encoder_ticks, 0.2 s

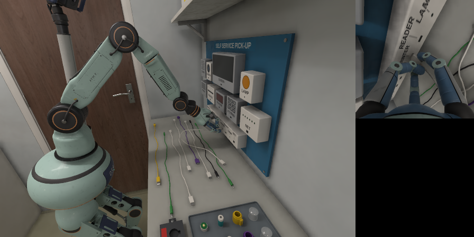R joints -6 32 111 -158 20 -12, 622 40 119, 73 -4 -68, -67 10 -73, 13, tips 0 14 123, 15 7 151, -12 6 150. Torso joints 255. Base. Camera 319 -678 539, 12 90 -42, 98 -17 -9
1978,2414,3309,254,2279,1912,13,0,14,123,15,7,151,-12,6,150,255,0,0,2048

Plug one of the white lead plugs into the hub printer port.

1978,2409,3318,249,2284,1917,0,0,14,123,6,4,148,-3,3,146,255,0,0,2048
